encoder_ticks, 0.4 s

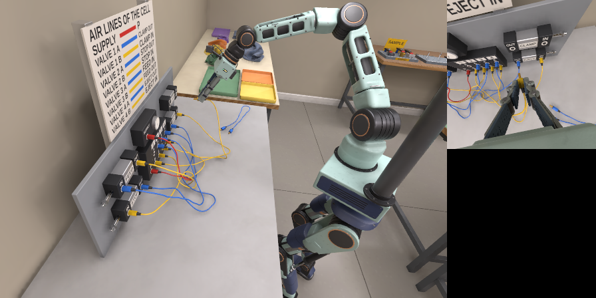R joints 38 45 72 96 -44 42 0, 631 179 232, 38 36 -85, 68 -74 -1, 14. Torso joints 389. Base. Camera 3 850 692, 46 -63 -62, -76 -64 8
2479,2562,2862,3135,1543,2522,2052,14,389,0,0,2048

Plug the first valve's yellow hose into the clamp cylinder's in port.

2399,2630,2772,2982,1513,2542,2060,0,389,0,0,2048
